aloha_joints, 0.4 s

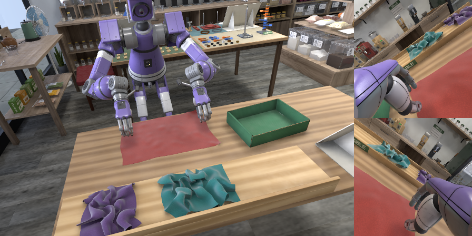R joints 72 30 -37 99 19 -76 38, 641 -161 83, 21 0 -98, 98 -1 21, 30, tips 14 24 124, 21 70 125, 4 69 125, -12 70 122. L joints 73 32 -39 99 22 -74 39, 642 168 82, 21 0 -98, -98 1 -21, 30, tips 15 -24 124, 21 -69 125, 4 -69 125, -12 -70 121. Torso joints 379. Base. Camera 1433 -85 658, -81 14 -57, 22 97 -7
[1.278, 0.567, -0.675, 1.729, 0.378, -1.287, 0.677, 0.31, 0.015, -0.024, 0.124, 0.021, -0.069, 0.125, 0.004, -0.069, 0.125, -0.012, -0.070, 0.121, 1.257, 0.525, -0.640, 1.736, 0.339, -1.320, 0.665, 0.32, 0.014, 0.024, 0.124, 0.021, 0.070, 0.125, 0.004, 0.069, 0.125, -0.012, 0.070, 0.122, 0.379, 0.000, 0.000, 0.000]

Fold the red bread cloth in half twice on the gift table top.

[1.189, 0.628, -0.651, 1.871, 0.335, -1.286, 0.730, 0.33, 0.015, -0.023, 0.124, 0.021, -0.070, 0.126, 0.004, -0.070, 0.125, -0.012, -0.071, 0.122, 1.170, 0.582, -0.623, 1.880, 0.292, -1.327, 0.713, 0.34, 0.015, 0.024, 0.124, 0.021, 0.071, 0.125, 0.004, 0.069, 0.125, -0.012, 0.071, 0.122, 0.379, 0.000, 0.000, 0.000]
